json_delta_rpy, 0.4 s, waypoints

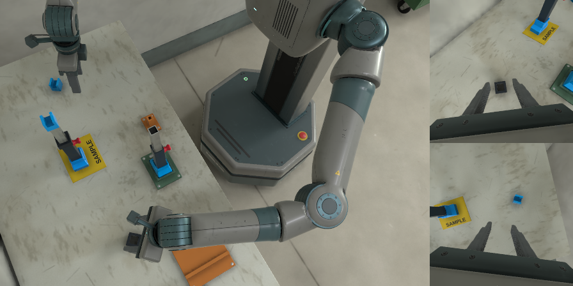R 653 -279 875, 10 -5 -99, -59 -81 -2, 55. L 797 199 823, 30 -41 -86, -79 -61 1, 64. Base. Camera 792 446 1914, -29 -27 -92, -76 65 6

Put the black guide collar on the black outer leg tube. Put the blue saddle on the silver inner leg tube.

{"right": {"position": {"x": 45.3, "y": -96.3, "z": -36.9}, "rotation": {"roll": 2.6, "pitch": 6.0, "yaw": -6.8}}, "left": {"position": {"x": 2.0, "y": 1.1, "z": -11.1}, "rotation": {"roll": 0.6, "pitch": -0.1, "yaw": 0.8}}}
